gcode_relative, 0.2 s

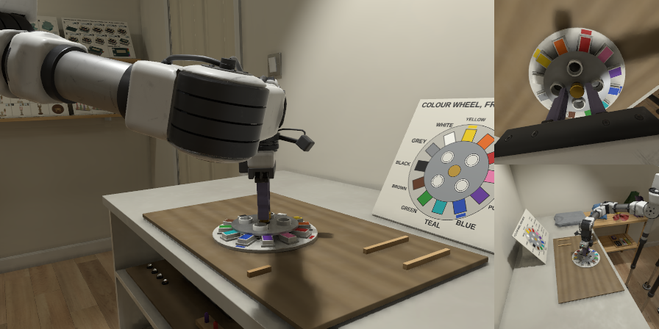R 668 12 61, 0 0 -100, -55 -83 0, 34. Base. Camera 285 -664 273, 45 88 -15, 89 -46 -3

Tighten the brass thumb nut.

G91 G1 X0.0 Y0.0 Z0.0 A0.0 B0.0 C22.5 S33.8
